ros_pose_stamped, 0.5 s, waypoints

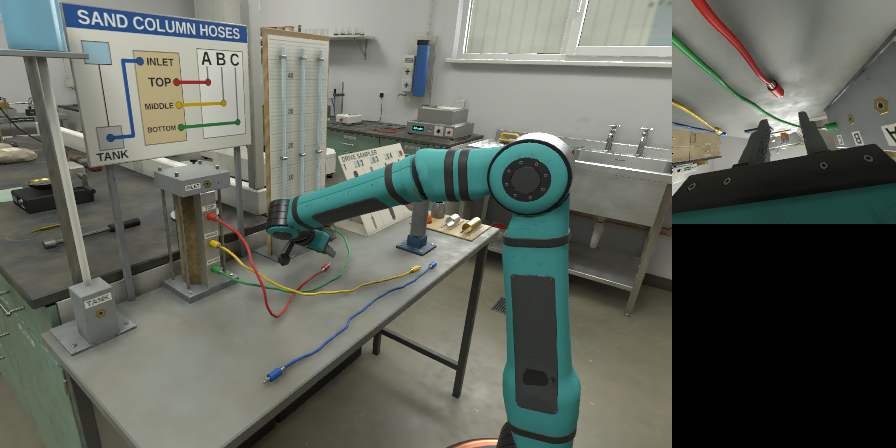R 695 -96 882, 5 -76 -65, 100 6 0, 40. Base. Camera 26 725 1371, 57 -74 -36, -78 -62 4
pose: {position: {x: 0.6953, y: -0.0960, z: 0.8823}, orientation: {x: 0.624, y: 0.659, z: -0.287, w: 0.307}}
gripper: {position: 0.0402}
base: {forward: 0.0000, left: 0.0000, turn_left: 0.000}

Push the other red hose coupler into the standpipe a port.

pose: {position: {x: 0.6939, y: -0.0925, z: 0.8667}, orientation: {x: 0.622, y: 0.660, z: -0.287, w: 0.307}}
gripper: {position: 0.0362}
